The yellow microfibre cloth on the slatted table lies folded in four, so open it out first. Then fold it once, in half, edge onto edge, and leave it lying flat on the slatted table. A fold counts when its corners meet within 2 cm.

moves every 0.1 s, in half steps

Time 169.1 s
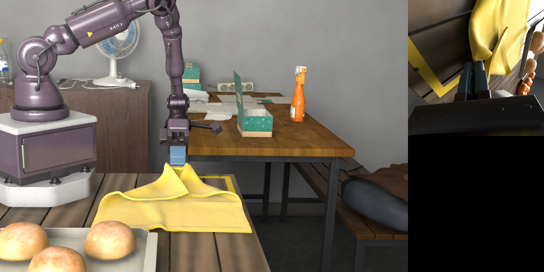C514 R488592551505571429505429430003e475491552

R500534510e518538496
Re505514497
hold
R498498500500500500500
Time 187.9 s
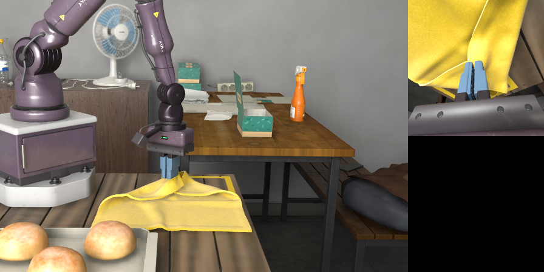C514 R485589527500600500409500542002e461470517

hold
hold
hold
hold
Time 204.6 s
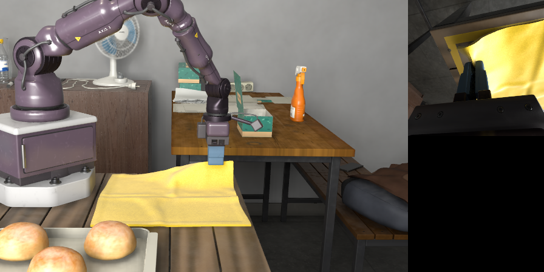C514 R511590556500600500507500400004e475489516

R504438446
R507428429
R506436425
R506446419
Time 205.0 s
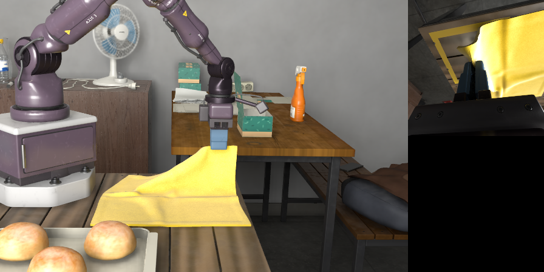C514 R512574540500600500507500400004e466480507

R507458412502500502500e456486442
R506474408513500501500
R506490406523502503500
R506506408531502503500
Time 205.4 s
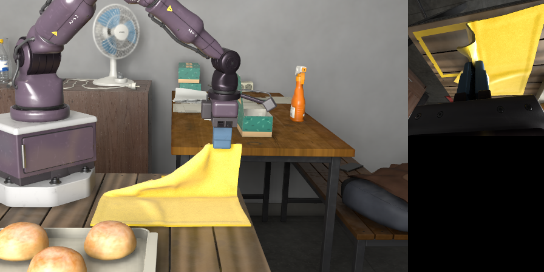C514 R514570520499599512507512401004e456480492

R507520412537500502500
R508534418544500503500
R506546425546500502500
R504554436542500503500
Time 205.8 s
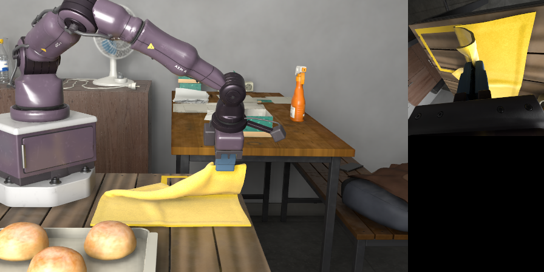C514 R515578503497591542506543410003e450497475

R504560446533500503500
R504564454529500502500
R502560463527500500500e501592487
R501538479516500500500
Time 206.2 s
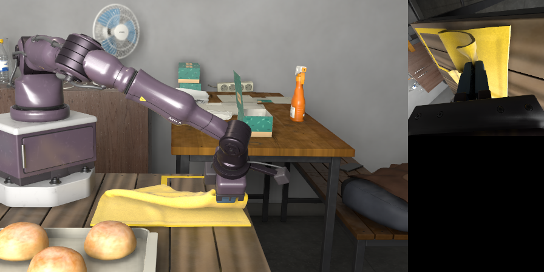C514 R515590494496579561506561421003e450518469

R501514494
hold
hold
hold
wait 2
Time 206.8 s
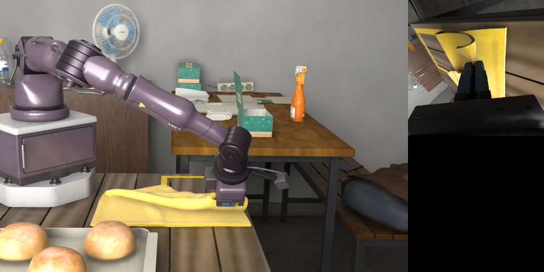C514 R516591494496579561506561421003e450520469

R502512500
R502524498
R502530500
R502528500
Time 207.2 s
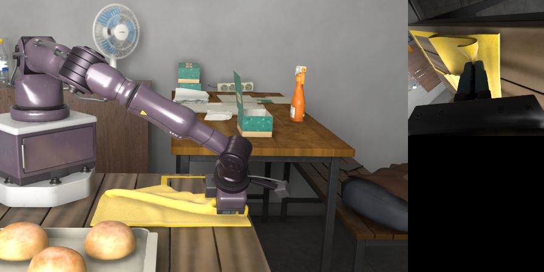C514 R516595494496579561506561421003e451523470

R502518500
hold
hold
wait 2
R500498500500500500522
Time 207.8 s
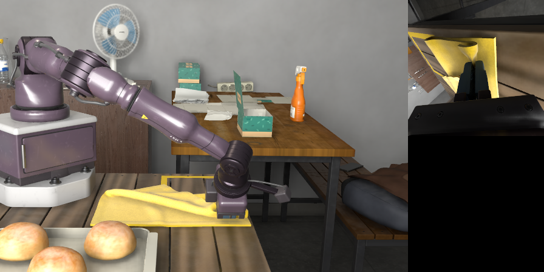C514 R516597494496579561506561421003e451524470

R500496500
R500494500
R500488498
R501470487
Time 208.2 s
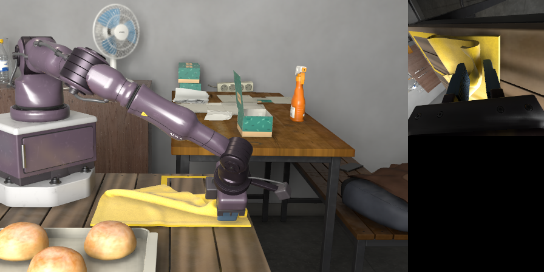C514 R516595493496579561506561421025e451523470

R499450478
R493440485494502501500
R480440504488504501500
R465452535476506501500e466416493
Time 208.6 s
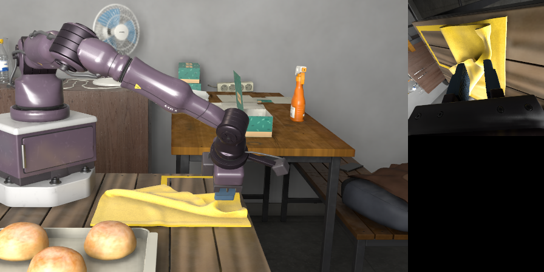C514 R513583492497583556504556417025e448513469

R450468562466508504500
R440476581462510502500
R437478586460512503500
R434486589464512502500
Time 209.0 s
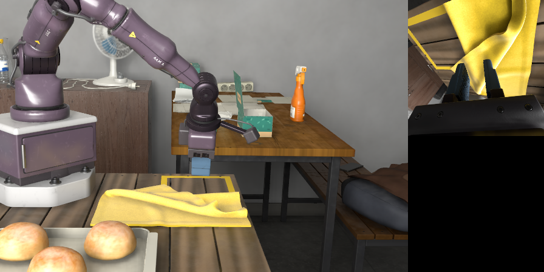C514 R501578509499596529495529405025e444489475

R434498589470512503500e520410580
R432510591474512502500e530428590
R432516591474512502500e540438606
R434518589476514501500e544448621
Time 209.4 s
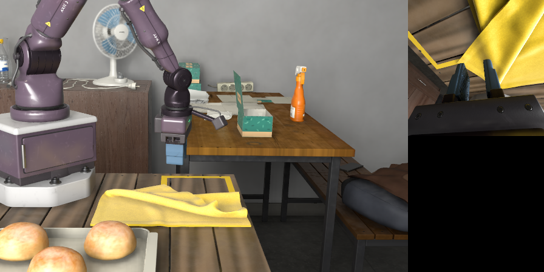C514 R486580529500600509487509401025e450472495

R437516586478514501500e539460629
R456510561484510500500e525478593
R481504527e509492541
hold
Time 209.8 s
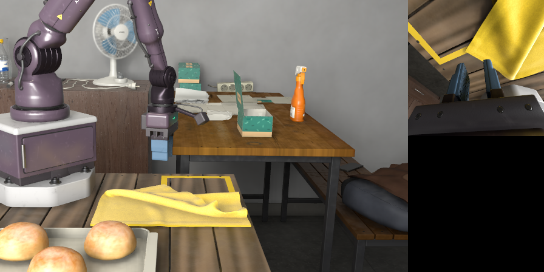C514 R479582539500600500481500402025e455466514

hold
R500524500500498502500
R498548500500496500500
R496556499500494500500
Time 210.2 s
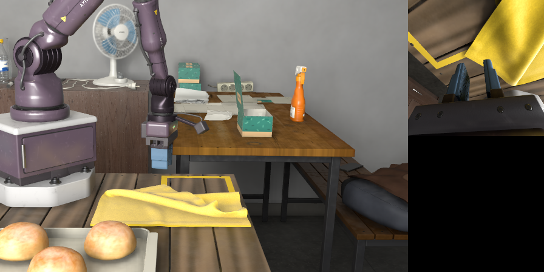C514 R479587539500600500482500402025e460469516

R496554499500494500500
R498548498500496500500
R498540498500496500500
R500532498e523522528
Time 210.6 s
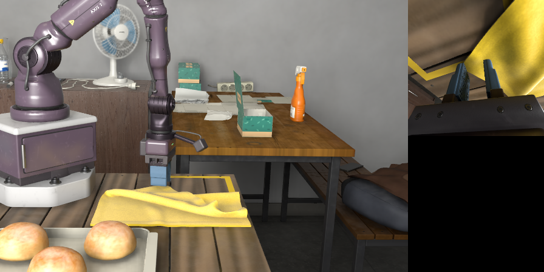C514 R478598539500600500486500401025e468476524

R500524500e516518525
R500514500e508510519
Re504502507
hold
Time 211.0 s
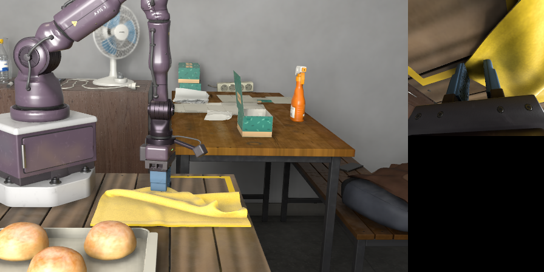C514 R478601539500600500486500401025e470478527

hold
hold
R500502500500500500495
hold
R500502500500500500495
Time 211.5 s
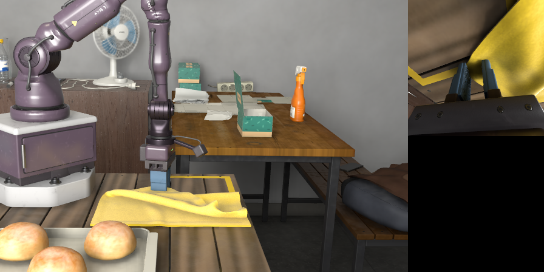C514 R478601539500600500486500401017e470478527

hold
hold
hold
R500502502500500500495
hold
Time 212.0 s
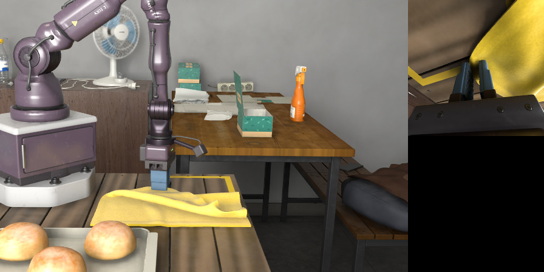C514 R478601539500600500486500401013e470478528

R500502500500500500496
hold
hold
hold
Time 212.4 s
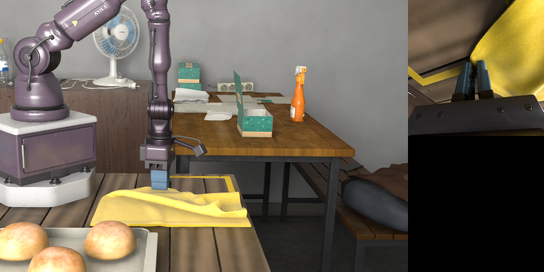C514 R478601539500600500486500401008e470478528

R500502500500500500497
hold
R500502500500500500497
hold
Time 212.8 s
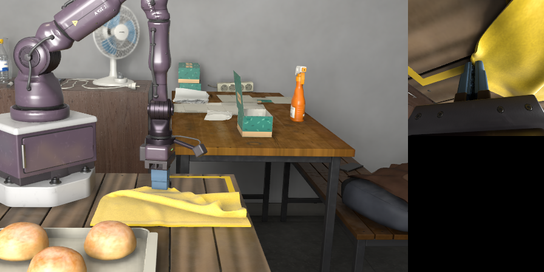C514 R478601539500600500486500401003e470478528

hold
R500502500500500502504
R500490498
R498470490
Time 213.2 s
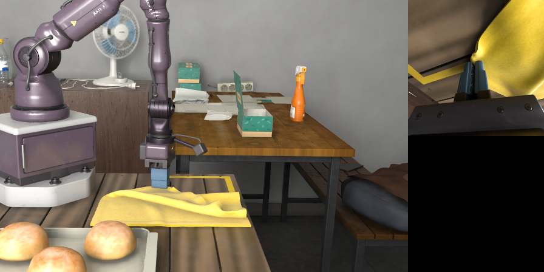C514 R478599538500600500486500401003e469478526

R495454487
R493446485
R495458487
hold
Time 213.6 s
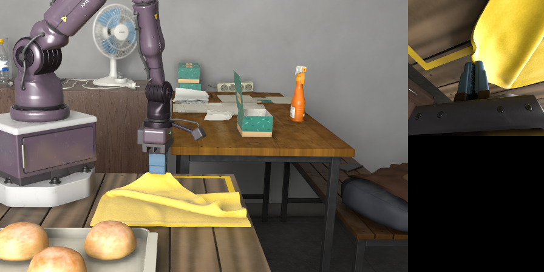C514 R477590536500600500486500401003e461470517

R500496500
hold
R500500500
hold
hold
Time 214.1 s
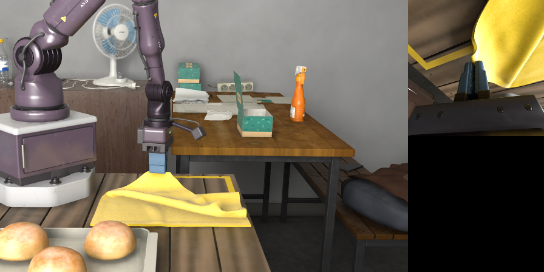C514 R477589535500600500486500401003e461470516

R489470478500506500500
R476442456500514498500
R470436441502518498500
R469446435504520499500
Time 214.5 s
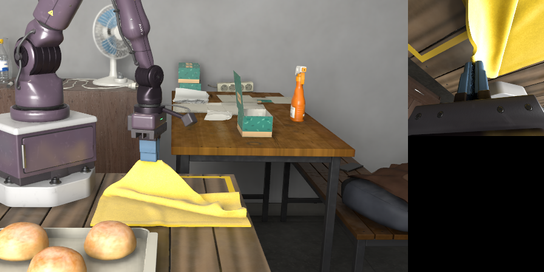C514 R472579526501600501476501403003e448462510

R465460428504524499500
R465474424505526497500
R464490422513526493500
R464504422520528489500
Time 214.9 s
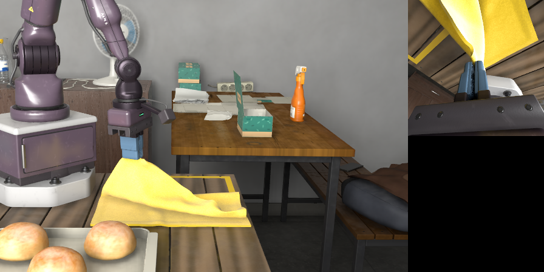C514 R464574510505600508459509409002e431458501

R465520428522528489500e425532414
R469532435520526489500
R473542445520522489500
R477548452518520490500
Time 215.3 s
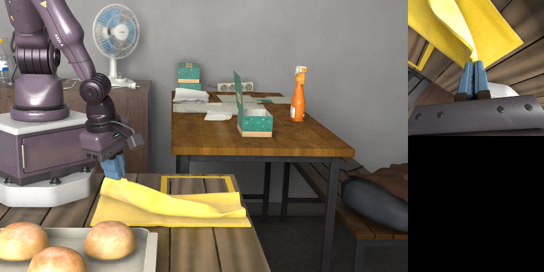C514 R458582497516596522445527421002e416467483

R478550456518520490500
R479548462517518492500
R487530476511510495500
R496510491
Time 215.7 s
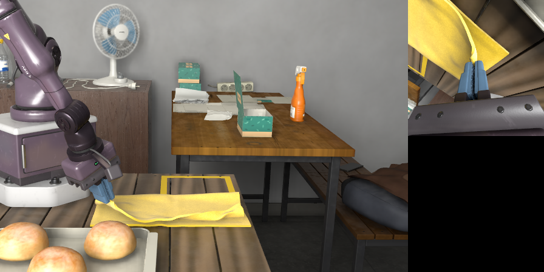C514 R455590490523593529439538430002e404480471

hold
R500500500
hold
R500502500
R499510496
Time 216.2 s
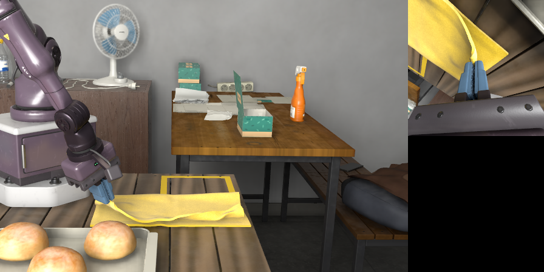C514 R455590490523593529439538430002e405481471

R496518493
R496522491
R496522491
R496522491
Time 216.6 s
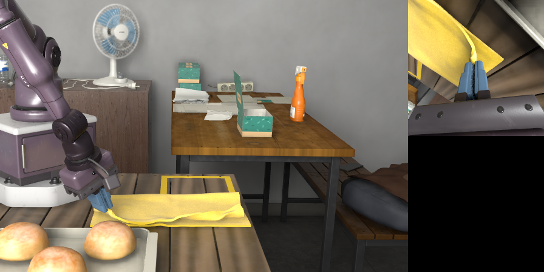C514 R454594489524593529439538430002e405484469

R496522491
R499514494
hold
hold
